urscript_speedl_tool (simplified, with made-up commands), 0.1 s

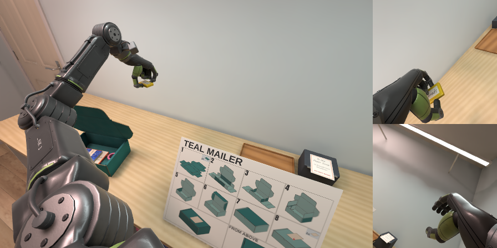R 507 219 -94, 14 43 89, 7 -90 42, 44, tips 14 17 124, 21 77 125, 4 77 125, -12 77 122, -27 80 109. L -163 266 640, 0 100 0, -65 0 -76, 19, tips 17 -23 106, 17 -70 107, 6 -45 66, -10 -42 58, -21 -41 53. Base. Head 49 36. Camera 1457, 0 58 81, 100 0 0

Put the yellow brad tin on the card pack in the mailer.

right: speedl(in_tool([0.000, 0.000, 0.000, 0.00, 0.00, 0.00]), a=5)
right: rq_move(136)
right: set_thumb([0.000, 0.000, 0.000])
right: set_index([0.000, 0.000, 0.000])
right: set_middle([0.000, 0.000, 0.000])
right: set_ring([0.000, 0.000, 0.000])
right: set_little([0.000, 0.000, 0.000])
left: speedl(in_tool([0.000, 0.000, 0.000, 0.00, 0.00, 0.00]), a=5)
left: rq_move(214)
left: set_thumb([0.000, 0.000, 0.000])
left: set_index([0.000, 0.000, 0.000])
left: set_middle([0.000, 0.000, 0.000])
left: set_ring([0.000, 0.000, 0.000])
left: set_little([0.000, 0.000, 0.000])
set_base([0.000, 0.000, 0.59])
set_head([0.00, 0.00])
